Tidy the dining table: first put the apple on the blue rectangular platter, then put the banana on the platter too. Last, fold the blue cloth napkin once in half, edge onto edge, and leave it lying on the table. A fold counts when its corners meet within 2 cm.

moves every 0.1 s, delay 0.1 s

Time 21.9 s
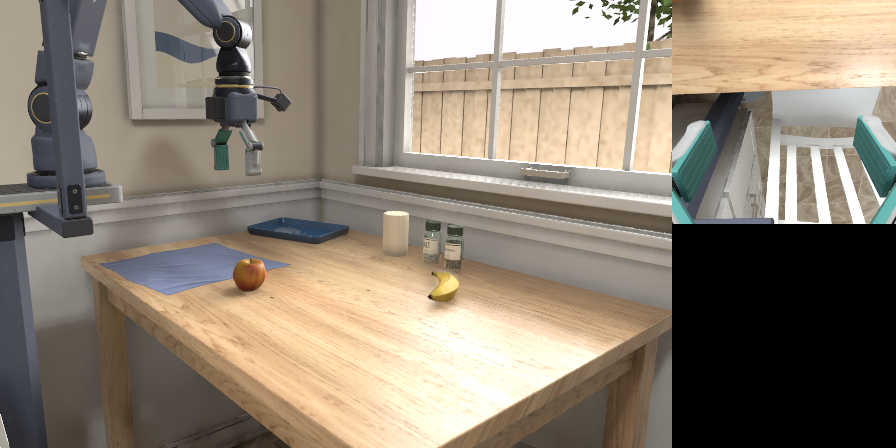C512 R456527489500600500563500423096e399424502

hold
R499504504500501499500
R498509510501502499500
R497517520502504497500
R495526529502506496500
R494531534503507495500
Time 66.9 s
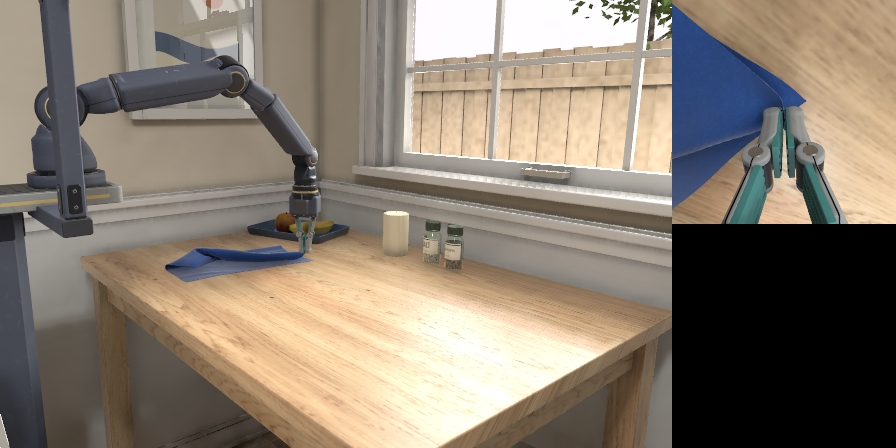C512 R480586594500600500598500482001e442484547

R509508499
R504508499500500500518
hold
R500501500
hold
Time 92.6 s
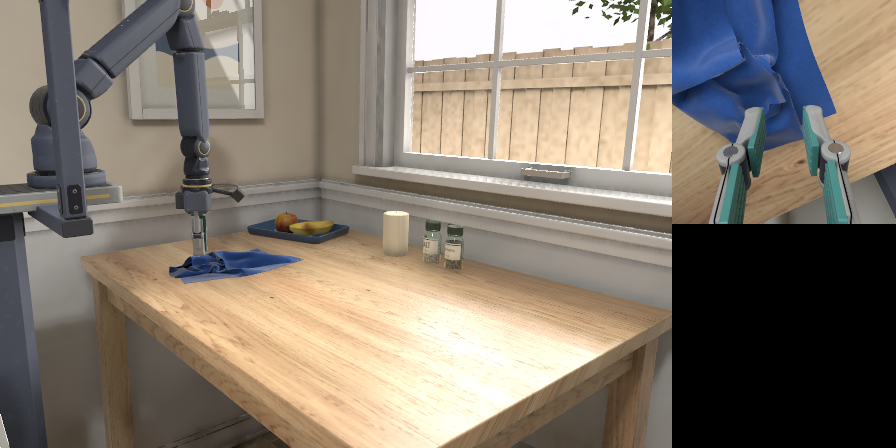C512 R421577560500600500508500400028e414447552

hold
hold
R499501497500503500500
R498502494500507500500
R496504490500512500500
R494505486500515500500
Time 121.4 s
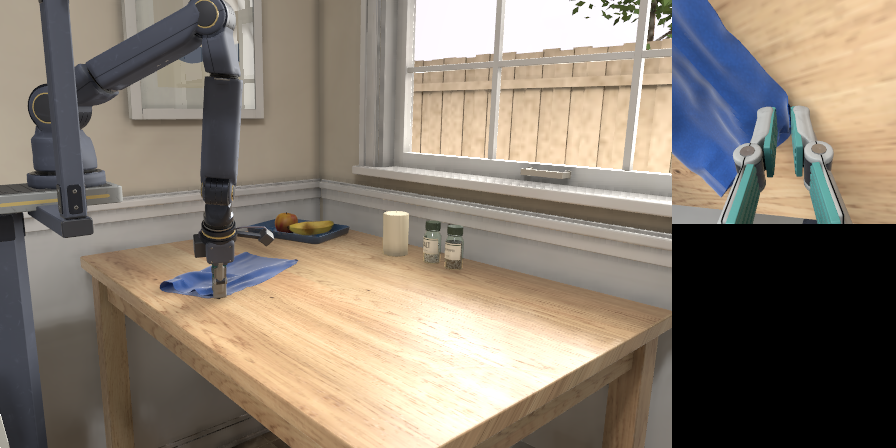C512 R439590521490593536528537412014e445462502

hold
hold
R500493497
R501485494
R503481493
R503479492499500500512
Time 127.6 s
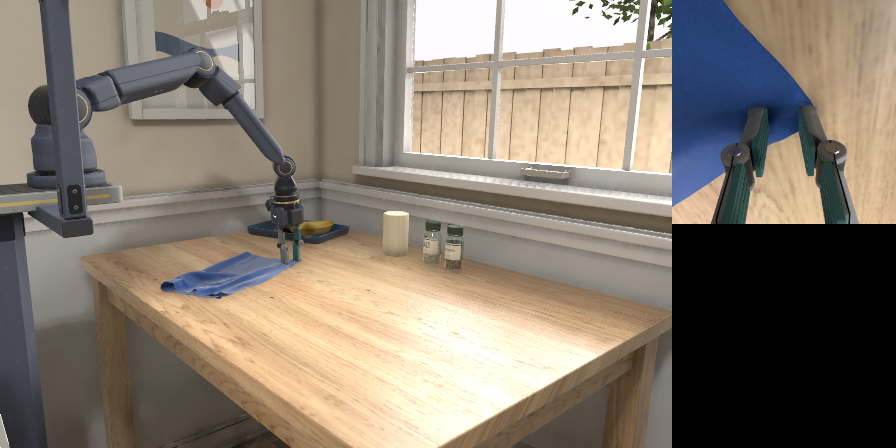C512 R471591589506600504582493556027e420479570

R503502502
R503502502
hold
hold
hold
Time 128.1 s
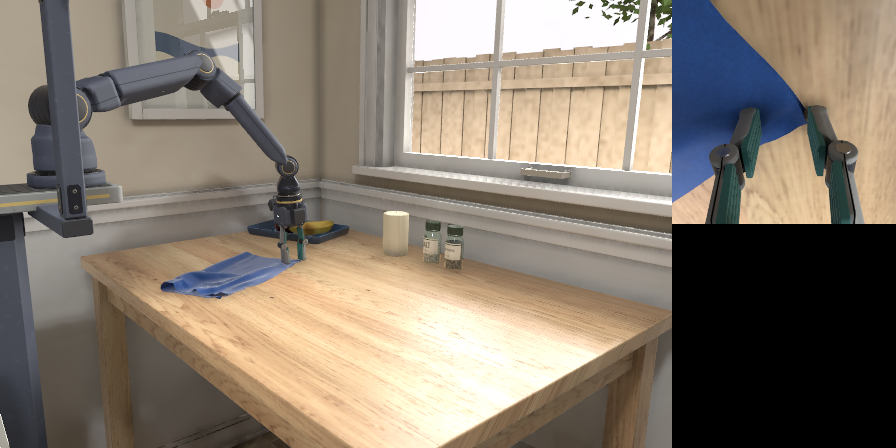C512 R472591590506600504582493556035e420480570

R500493500
R500483499
R501474498
R503470494500500500508
R506469486e500475488
R508469478500500501520
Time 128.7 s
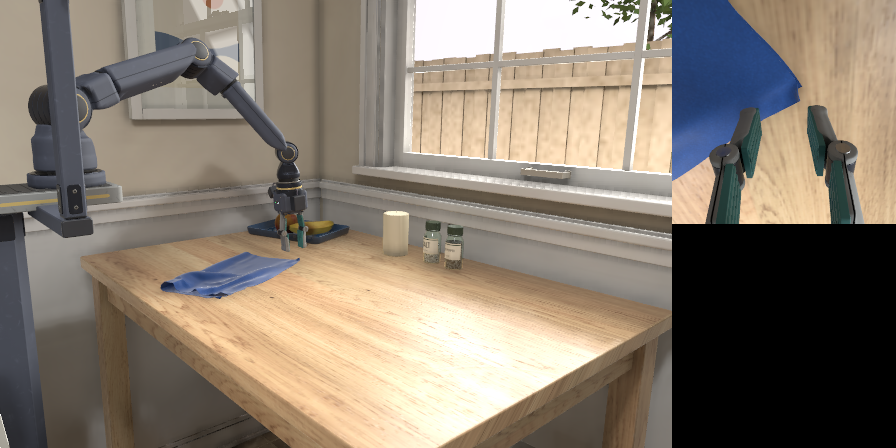C512 R472581588506600504582493556035e418472569

R512471467
R515474460499500500526e503481484
R516475457e504483483
R516475457500500500520
R516476458
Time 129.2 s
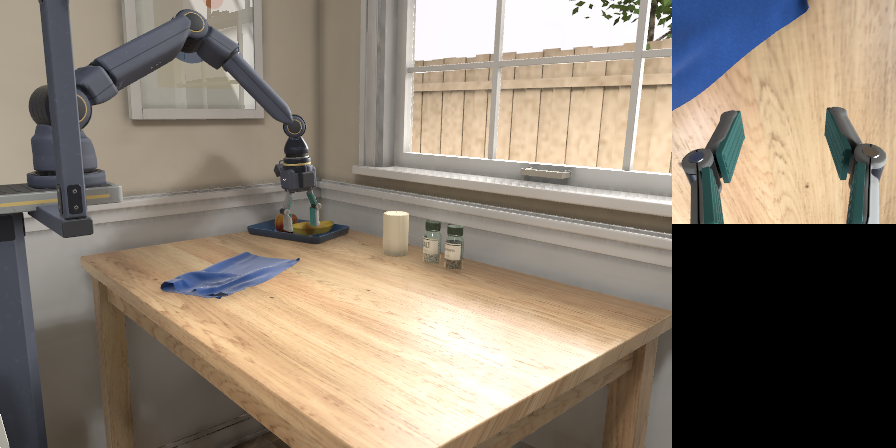C512 R479565570506600504582493556065e420459559

R515478461500500501507
R511484471
R507490481499500500500
R503494491
R501498497
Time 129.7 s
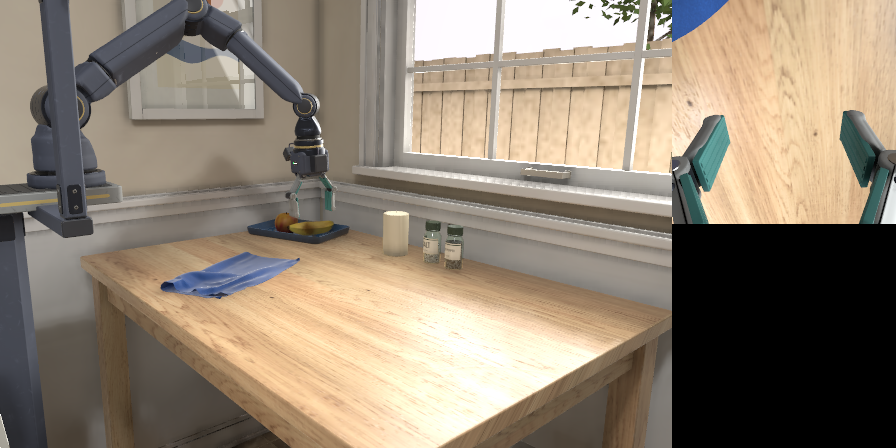C512 R486555552505600504582493557080e424453550

hold
hold
hold
hold
hold
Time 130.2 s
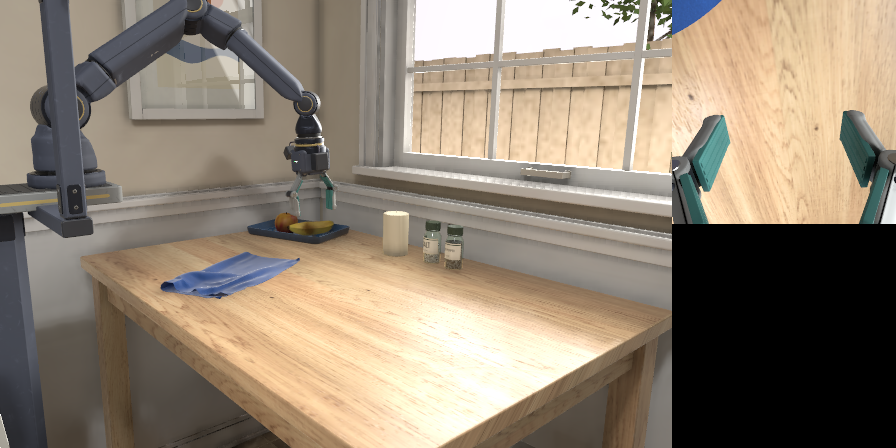C512 R486554551505600504582493557080e423452549

hold
hold
hold
hold
hold
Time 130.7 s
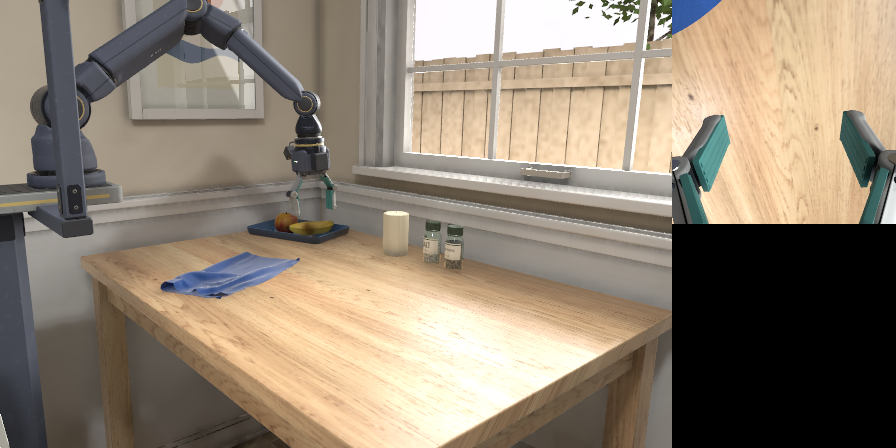C512 R486554551506600504582493557080e423453549

done
